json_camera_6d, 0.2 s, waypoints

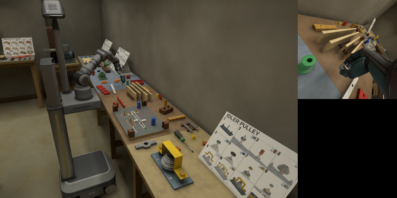R -258 -168 1968, -2 90 42, 59 35 -72, 14, tips 13 25 105, 18 53 105, 3 51 106. Base. Camera 765, 2 -91 -42
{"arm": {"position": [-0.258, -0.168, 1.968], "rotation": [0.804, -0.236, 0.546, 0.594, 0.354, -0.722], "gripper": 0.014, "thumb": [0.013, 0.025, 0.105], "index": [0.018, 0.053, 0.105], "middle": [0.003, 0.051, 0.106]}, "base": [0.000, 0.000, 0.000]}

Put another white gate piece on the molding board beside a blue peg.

{"arm": {"position": [-0.247, -0.197, 1.916], "rotation": [0.809, -0.226, 0.542, 0.587, 0.353, -0.729], "gripper": 0.000, "thumb": [0.014, 0.032, 0.103], "index": [0.018, 0.049, 0.104], "middle": [0.003, 0.048, 0.104]}, "base": [0.000, 0.000, 0.000]}
